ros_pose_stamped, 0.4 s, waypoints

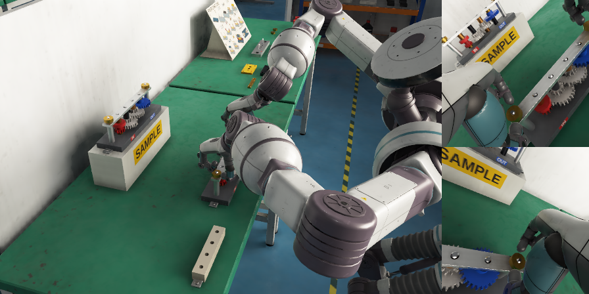R 662 -32 95, 2 -2 -100, 95 -32 2, 22, tips 24 29 133, 25 88 135, 9 54 92. L 648 229 97, 2 -1 -100, -94 33 -2, 22, tips 23 -29 133, 25 -88 135, 9 -54 93. Base. Camera 265 1194 877, 30 -78 -55, -93 -36 0
right_pose: {position: {x: 0.6624, y: -0.0319, z: 0.0950}, orientation: {x: 0.813, y: 0.582, z: 0.001, w: 0.015}}
right_gripper: {position: 0.0215}
right_thumb: {thumb_x: 0.0239, thumb_y: 0.0289, thumb_z: 0.1333}
right_index: {index_x: 0.0250, index_y: 0.0878, index_z: 0.1351}
right_middle: {middle_x: 0.0085, middle_y: 0.0539, middle_z: 0.0920}
left_pose: {position: {x: 0.6477, y: 0.2285, z: 0.0968}, orientation: {x: -0.580, y: 0.815, z: -0.011, w: 0.005}}
left_gripper: {position: 0.0219}
left_thumb: {thumb_x: 0.0234, thumb_y: -0.0290, thumb_z: 0.1329}
left_index: {index_x: 0.0255, index_y: -0.0883, index_z: 0.1350}
left_middle: {middle_x: 0.0086, middle_y: -0.0543, middle_z: 0.0925}
base: {forward: 0.0000, left: 0.0000, turn_left: 0.000}

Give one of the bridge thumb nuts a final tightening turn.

right_pose: {position: {x: 0.6640, y: -0.0325, z: 0.0942}, orientation: {x: 0.591, y: 0.806, z: 0.013, w: 0.009}}
right_gripper: {position: 0.0217}
right_thumb: {thumb_x: 0.0241, thumb_y: 0.0292, thumb_z: 0.1331}
right_index: {index_x: 0.0248, index_y: 0.0874, index_z: 0.1351}
right_middle: {middle_x: 0.0085, middle_y: 0.0539, middle_z: 0.0924}
left_pose: {position: {x: 0.6470, y: 0.2293, z: 0.0965}, orientation: {x: -0.804, y: 0.595, z: -0.008, w: 0.013}}
left_gripper: {position: 0.0215}
left_thumb: {thumb_x: 0.0244, thumb_y: -0.0290, thumb_z: 0.1329}
left_index: {index_x: 0.0249, index_y: -0.0876, index_z: 0.1348}
left_middle: {middle_x: 0.0086, middle_y: -0.0542, middle_z: 0.0929}
